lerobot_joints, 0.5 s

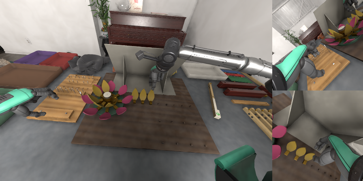R joints 112 67 -97 120 71 -83 75, 492 -238 104, -20 8 -98, 92 -33 -22, 24, tips 15 27 124, 24 66 125, 6 67 125, -10 40 66, -21 39 59. L joints 107 94 -107 127 97 -19 -16, 491 239 97, 33 -26 -91, -71 57 -42, 58, tips 15 -10 124, 24 -84 125, 6 -83 126, -10 -41 66, -21 -39 60. Torso joints 182. Base. Camera 173 -27 429, 66 -25 -70, -29 -95 6
{"right_j1.pos": 112.2, "right_j2.pos": 66.7, "right_j3.pos": -97.4, "right_j4.pos": 119.9, "right_j5.pos": 71.3, "right_j6.pos": -82.6, "right_j7.pos": 74.5, "right_grip.pos": 25, "right_thumb_x.pos": 14.6, "right_thumb_y.pos": 27.4, "right_thumb_z.pos": 124.4, "right_index_x.pos": 24.2, "right_index_y.pos": 65.6, "right_index_z.pos": 124.9, "right_middle_x.pos": 6.2, "right_middle_y.pos": 66.5, "right_middle_z.pos": 125.5, "right_ring_x.pos": -9.8, "right_ring_y.pos": 40.2, "right_ring_z.pos": 65.7, "right_little_x.pos": -21.5, "right_little_y.pos": 39.0, "right_little_z.pos": 59.3, "left_j1.pos": 106.8, "left_j2.pos": 94.2, "left_j3.pos": -106.9, "left_j4.pos": 126.9, "left_j5.pos": 96.6, "left_j6.pos": -19.5, "left_j7.pos": -15.9, "left_grip.pos": 61, "left_thumb_x.pos": 15.5, "left_thumb_y.pos": -10.1, "left_thumb_z.pos": 124.2, "left_index_x.pos": 23.5, "left_index_y.pos": -83.7, "left_index_z.pos": 125.5, "left_middle_x.pos": 6.1, "left_middle_y.pos": -83.4, "left_middle_z.pos": 125.5, "left_ring_x.pos": -10.0, "left_ring_y.pos": -40.6, "left_ring_z.pos": 66.0, "left_little_x.pos": -21.1, "left_little_y.pos": -39.0, "left_little_z.pos": 59.9, "t1.pos": 181.8, "forward.pos": 0.0, "left.pos": 0.0, "turn_left.pos": 0.0}

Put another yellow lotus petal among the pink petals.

{"right_j1.pos": 108.8, "right_j2.pos": 66.0, "right_j3.pos": -98.2, "right_j4.pos": 118.0, "right_j5.pos": 73.7, "right_j6.pos": -81.2, "right_j7.pos": 73.0, "right_grip.pos": 25, "right_thumb_x.pos": 14.7, "right_thumb_y.pos": 27.4, "right_thumb_z.pos": 124.4, "right_index_x.pos": 24.7, "right_index_y.pos": 66.6, "right_index_z.pos": 125.0, "right_middle_x.pos": 6.1, "right_middle_y.pos": 66.6, "right_middle_z.pos": 125.4, "right_ring_x.pos": -9.8, "right_ring_y.pos": 40.3, "right_ring_z.pos": 65.8, "right_little_x.pos": -21.3, "right_little_y.pos": 39.0, "right_little_z.pos": 59.3, "left_j1.pos": 106.8, "left_j2.pos": 94.2, "left_j3.pos": -106.9, "left_j4.pos": 126.9, "left_j5.pos": 96.6, "left_j6.pos": -19.5, "left_j7.pos": -15.9, "left_grip.pos": 61, "left_thumb_x.pos": 15.8, "left_thumb_y.pos": -10.2, "left_thumb_z.pos": 124.3, "left_index_x.pos": 23.5, "left_index_y.pos": -84.6, "left_index_z.pos": 125.5, "left_middle_x.pos": 6.1, "left_middle_y.pos": -83.6, "left_middle_z.pos": 125.5, "left_ring_x.pos": -10.0, "left_ring_y.pos": -40.9, "left_ring_z.pos": 65.9, "left_little_x.pos": -21.6, "left_little_y.pos": -39.6, "left_little_z.pos": 59.2, "t1.pos": 181.8, "forward.pos": 0.1, "left.pos": 0.0, "turn_left.pos": 0.0}
